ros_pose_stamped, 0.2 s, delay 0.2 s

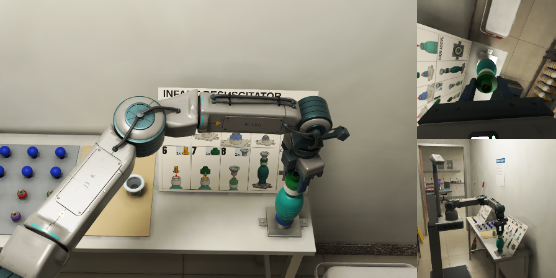R 425 -551 208, 0 -2 -100, -94 -35 0, 46. Camera -250 -291 1188, 63 -4 -77, -2 -100 4
pose: {position: {x: 0.4255, y: -0.5509, z: 0.2081}, orientation: {x: 0.822, y: -0.570, z: 0.007, w: 0.008}}
gripper: {position: 0.0458}

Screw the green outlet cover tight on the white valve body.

pose: {position: {x: 0.4258, y: -0.5510, z: 0.2086}, orientation: {x: 0.938, y: -0.346, z: 0.004, w: 0.009}}
gripper: {position: 0.0588}
